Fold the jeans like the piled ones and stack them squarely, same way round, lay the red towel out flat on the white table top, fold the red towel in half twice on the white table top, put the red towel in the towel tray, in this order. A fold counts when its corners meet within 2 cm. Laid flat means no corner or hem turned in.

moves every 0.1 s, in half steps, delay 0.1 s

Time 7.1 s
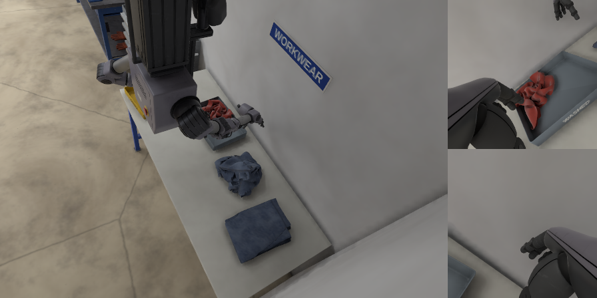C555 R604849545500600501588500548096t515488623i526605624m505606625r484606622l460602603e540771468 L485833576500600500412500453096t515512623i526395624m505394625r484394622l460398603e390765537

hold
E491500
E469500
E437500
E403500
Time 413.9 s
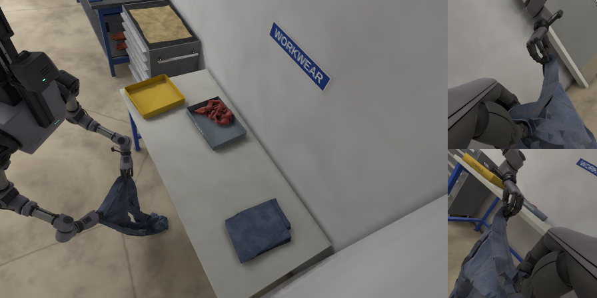C555 R383910396524593528561463570000t512542623i521550626m505557624r489550622l471550609e291843393 L407910466506593464487536592000t512450622i522436625m505435626r488443621l470442609e333842525

R500458500e500458500 L500456500e501458502
R500456500e500458500 L500456500e501456502
R500456500e500456500 L503456501e501456502
R500456500e500456500 L503456501e501456502
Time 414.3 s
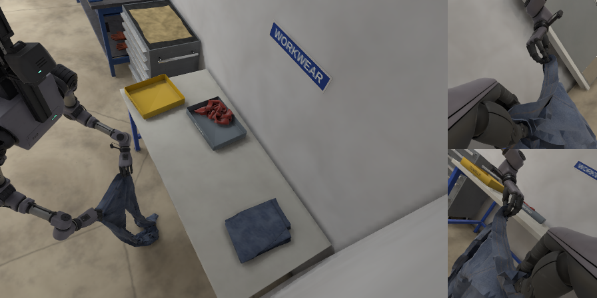C555 R383901396524593528561463570000t512542623i521550626m505557624r489550622l471550609e291834393 L407901466506593464487536592000t512450622i522436625m505436626r488443621l470442609e333833525

R500456500e500456500 L500454500e501456502
R502454499e499456498 L500454500e499456503
R501454497e499456498 L500454500e501456502
R499456498e499458498 L500456500e501458502
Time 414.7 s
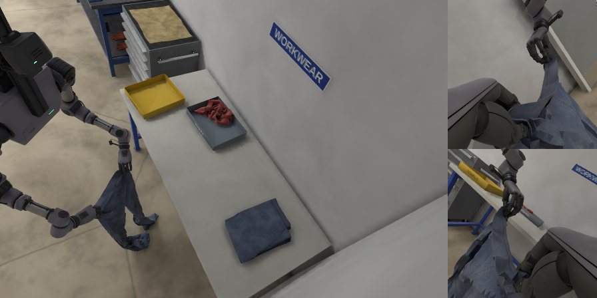C555 R383892396524593528561463570000t512542623i521550626m505557624r489550622l471550609e291825393 L407892466506593464487536592000t512450622i522436625m505436626r488443621l470442609e333824525

R499456498e497458499 L500456500e501458502
R500454500e500456500 L500456500e501456502
R500460500e502458499 L503460501e503456501
R500464500e504458501 L503464501e504458501
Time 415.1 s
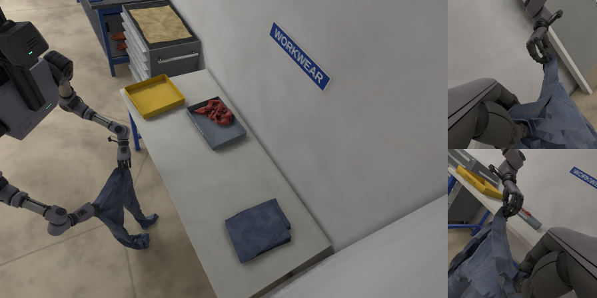C555 R383883396524593528561463570000t512542623i521550626m505557624r489550622l471550609e291816392 L407883466506593464487536592000t512450622i522436625m505436626r488443621l470442609e333815525

R502472499e504466499 L500472500e504464501
R502480499 L500480500
R499488498e500488500 L500486500e499488503
hold
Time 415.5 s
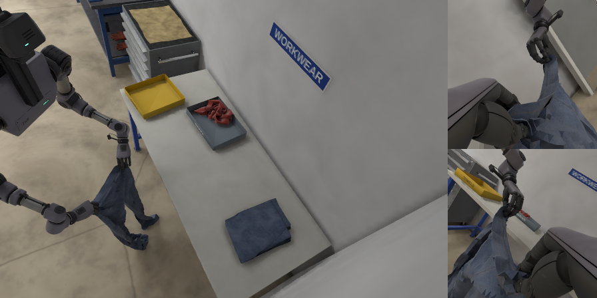C555 R383879396524593528561463570000t512542623i521550626m505557624r489550622l471550609e292809393 L407878466506593464487536592000t512450622i522436625m505436626r488443621l470442609e334808525

hold
hold
hold
hold
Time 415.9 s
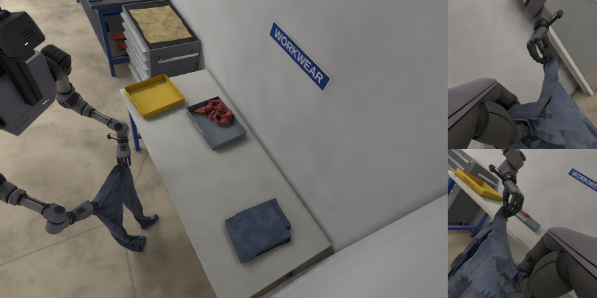C555 R383878396524593528561463570000t512542623i521550626m505557624r489550622l471550609e292808392 L407878466506593464487536592000t512450622i522436625m505436626r488443621l470442609e334807525

R511468496503502497500 L510470499496498499500
R520440491504504494500 L521442495491496499500
R525428487506506494500 L527426493491496497500
R523426488506506494500 L528426495491496497500
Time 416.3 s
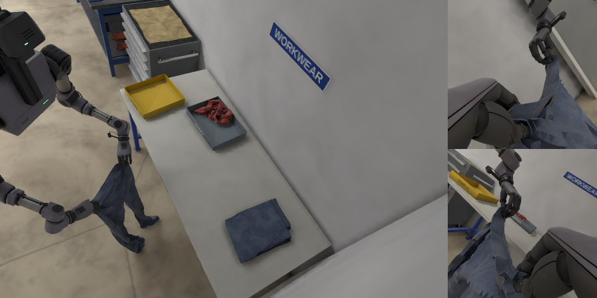C555 R386871395527592530562460568000t512542623i521550626m505557624r489550622l471550609e291808391 L410871465507592461485540591000t512450622i522437625m505436626r488443621l470442609e334807527

R521428489506506494500 L526428495491496497500
R524426490508506491500 L528426495489496498500
R525428487508506491500 L527424493489496498500
R527428487508506491500 L525426494491496497500
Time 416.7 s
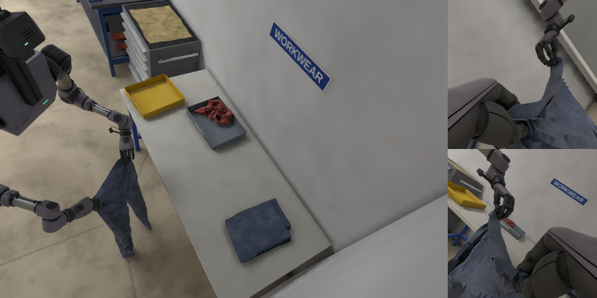C555 R391856393533589533562454563000t512542623i521550626m505557624r489550622l471550609e288806386 L415856464510589455483546587000t512450622i522436625m505436626r488443621l470442609e335806532

R525430487506506494500 L526428495491496497500
R524428490506506494500 L526426495489496498500
R526428489506506492500 L528426497489496498500
R524428490508506491500 L526428495491496497500
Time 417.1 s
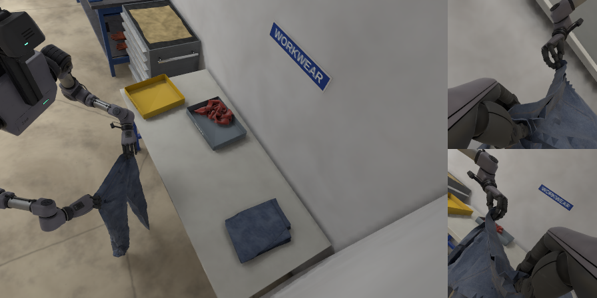C555 R396841391538585536563448558000t511542623i521550626m505557624r489549622l471550609e287805381 L421840462512585449482552583000t512450622i522436625m505436626r488443621l470442609e338804537

R523428488508506493500 L526428495491496497500
R523426488506506494500 L526426495491496497500
R525426487506508492500 L528428495491496497500
R523432488506506492500 L525434494491496497500
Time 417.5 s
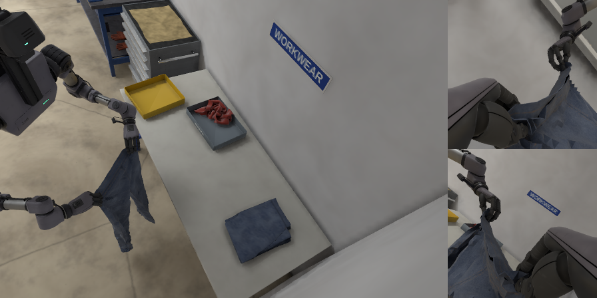C555 R402826389544582538562442553000t511543623i521550626m505557624r489549622l471550609e288803374 L426825461515582444480558579000t512450622i522436625m505436626r488443621l470442609e343803542

R514458491504504494500 L515458495
R507482496 L506482500496498499500
hold
hold
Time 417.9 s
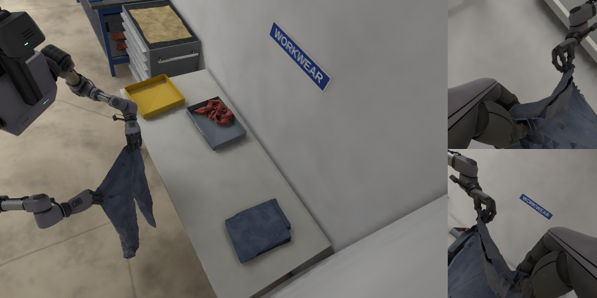C555 R404818387547579539562439549000t511543623i521550626m505557624r489549622l471550609e288801369 L429818460517579441479561577000t512450622i522436625m505436626r488443621l470442609e347802544

hold
B501496504
B502488513
R499500496 B503478524
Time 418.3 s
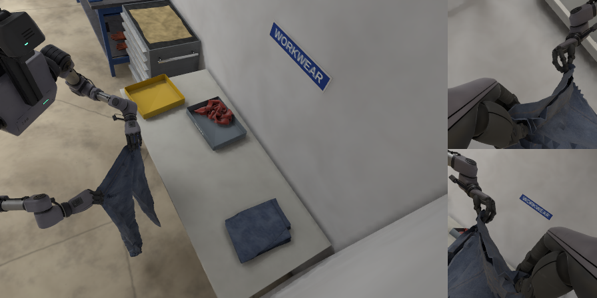C555 R405818387547579540561438550000t511543623i521550626m505557624r489549622l471550609e289801369 L429818460517579441479561576000t512450622i522436625m505436626r488443621l470442609e346802544

B504469534
B506460543
B508453551
B510446559
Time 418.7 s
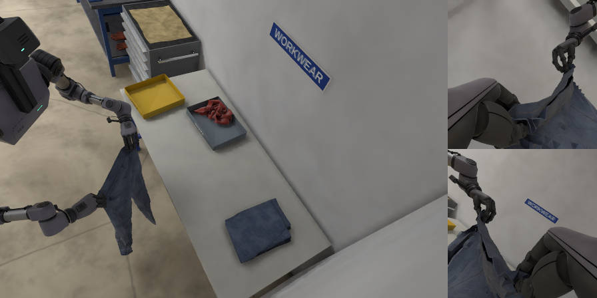C555 R409818383543579544556439556000t511543623i521550626m505557624r489549622l471550609e295801354 L425818458523579444471561574000t512450622i522436625m505436626r488443621l470442609e336802534

B511441565
B513435571
B514431575
B514431575
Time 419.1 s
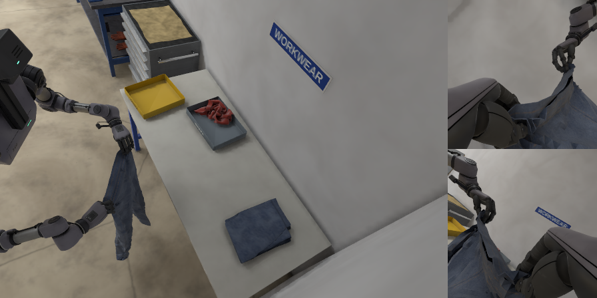C555 R419818375533579551544439566000t511543623i521550626m505557624r489549622l471550609e311801326 L420818451534579449457561566000t512450622i522436625m505436626r488443621l470442609e318801511

B514429578
B514430578
B513432576
L502496502 B513435571
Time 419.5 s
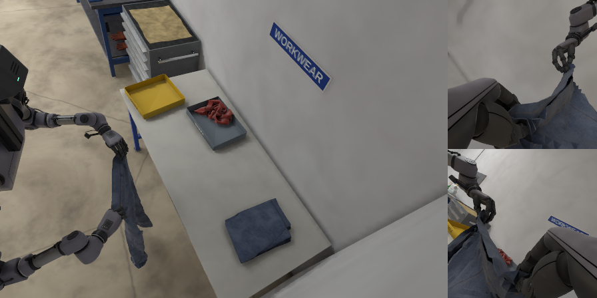C555 R432818368521579558528439574000t511543623i521550626m505557624r489549622l471550609e338801297 L416818443544579458443561555000t512450622i522437625m505436626r488443621l470442609e303801479

B512439567
B511444561
B509451554
B507459545
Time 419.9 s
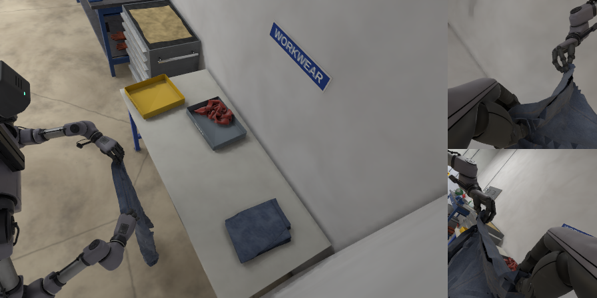C555 R444818366510579561513439578000t511543623i521550626m505557624r489549622l471550609e366801277 L414818436552579467434561543000t512449622i522437625m505436626r488443621l470442609e297802448

B505467536
B503476526
B502485517
hold
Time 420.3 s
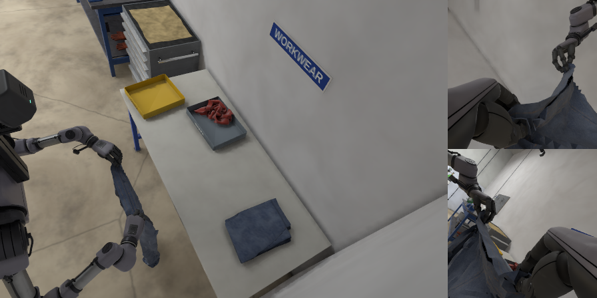C555 R450818365504579561506439579000t511543623i521550626m505557624r489549622l471550609e383801269 L413818432555579473430561537000t512449622i522437625m505436626r488443621l470442609e295802431

hold
hold
hold
hold
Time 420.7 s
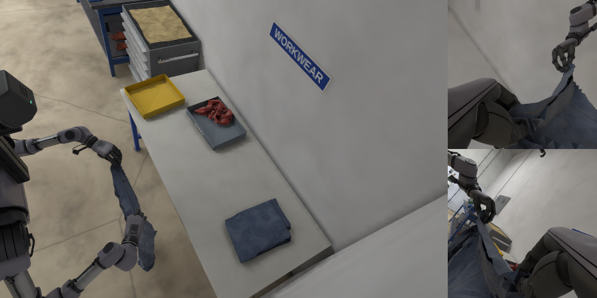C555 R450818366503579561505439579000t511543623i521550626m505557624r489549622l471550609e385801268 L413818433555579473430561536000t512449622i522437625m505436626r488443621l470442609e295802429

hold
R500500500500500500500 L500498500
hold
hold
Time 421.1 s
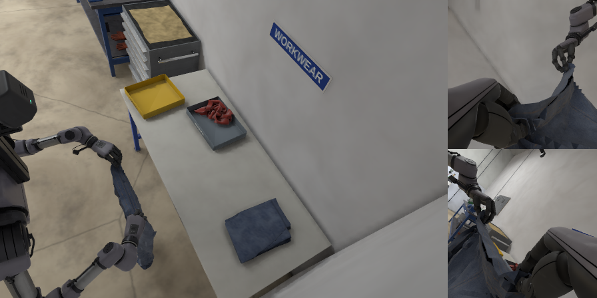C555 R450818366503579562505438579000t511543623i521550626m505557624r489549622l471550609e385801268 L413818433555579473430561536000t512449622i522437625m505436626r488443621l470442609e295802429

hold
hold
R517478507503502499500 L515476510499500497500
R532456517505502498500 L531454519498498495500
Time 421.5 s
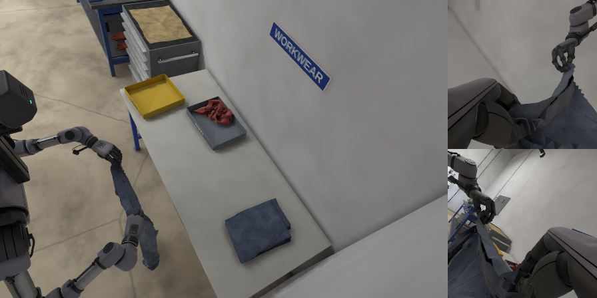C555 R450818366503579562506438578000t511543623i521550626m505557624r489549622l471550609e385801268 L413818433555579473430561536000t512449622i522437625m505436626r488443621l470442609e296802429

R542444523505502498500 L539440524497498494500
R539446521505502498500 L536442522497498494500
R537446520505504498500 L536444522497496494500
R537444520508504498500 L539444521498496492500
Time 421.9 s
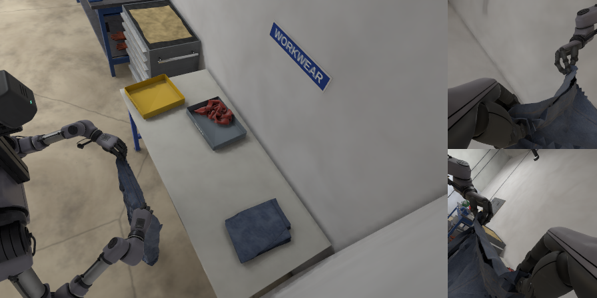C555 R458806370505576565506435576000t511543623i521550626m505557624r489549622l471550609e392802272 L421807437558576472432565534000t512449622i522437625m505436626r488443621l470442609e302802434

R539444521508504498500 L539444521498498492500
R539444521507502499500 L538446523497498494500
R538444523507502499500 L538444523498496495500
R539444521505504498500 L537442520499496493500
